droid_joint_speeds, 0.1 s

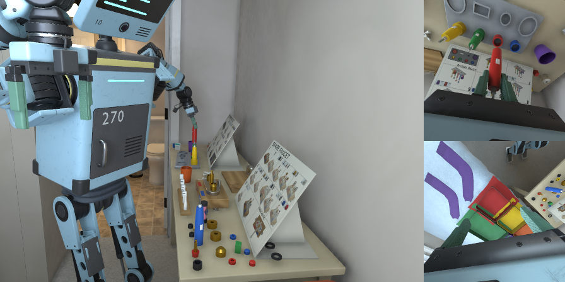R joints 122 77 -84 110 -74 115 -143, 336 -428 1232, 0 0 -100, 0 100 0, 110. L joints 59 142 -111 96 147 -31 -49, -59 746 1008, 28 19 -94, -57 82 0, 25. Torso joints 515. Base. Camera 809 -761 1317, -44 87 -22, 89 45 4

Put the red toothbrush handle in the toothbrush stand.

[0.00, 0.01, 0.00, 0.02, 0.01, 0.00, 0.01, 0.00, 0.39, -0.19, -0.33, -0.13, -0.30, 0.18, 0.20, 1.00, 0.000, 0.000, 0.000, 0.00]
